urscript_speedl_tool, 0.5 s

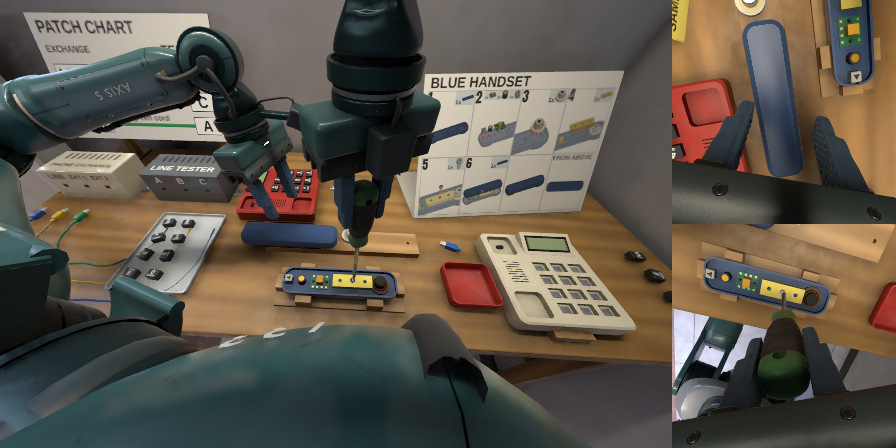R 30 189 191, 1 100 -2, 91 0 41, 32. L -98 270 298, 23 97 -11, -42 0 -91, 50. Base. Head 21 48. Camera 397, 0 74 67, 100 0 0

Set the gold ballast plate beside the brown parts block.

speedl(in_tool([0.001, 0.000, -0.001, 0.07, 0.00, 2.11]), a=5) # right
rq_move(255) # right
speedl(in_tool([0.000, 0.000, 0.000, 0.00, 0.00, 0.00]), a=5) # left
rq_move(138) # left
set_base([0.000, 0.000, 0.000])
set_head([0.00, 0.00])
